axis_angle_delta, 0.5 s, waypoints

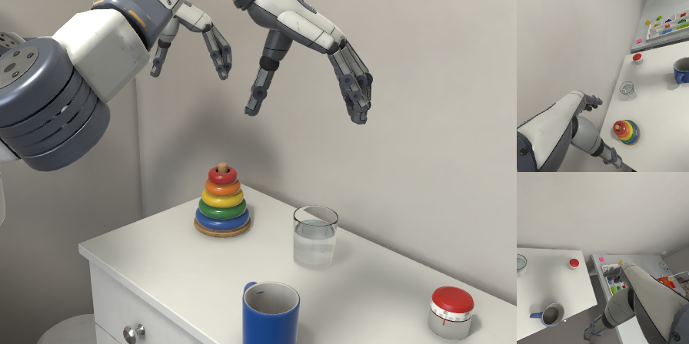R 525 -81 1180, 0 0 -100, 100 0 0, 96, tips 15 -12 123, 21 106 124, 4 106 125, -13 107 122, -28 104 102. L 359 286 1126, 0 0 -100, -100 0 0, 96, tips 15 12 123, 21 -106 124, 4 -106 125, -13 -107 122, -28 -104 102. Camera 459 -737 1383, 2 92 -40, 100 -1 3

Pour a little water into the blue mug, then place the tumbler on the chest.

left position: 2.4 -0.9 -1.0; rotation: -0.52 -0.44 0.73 5.1
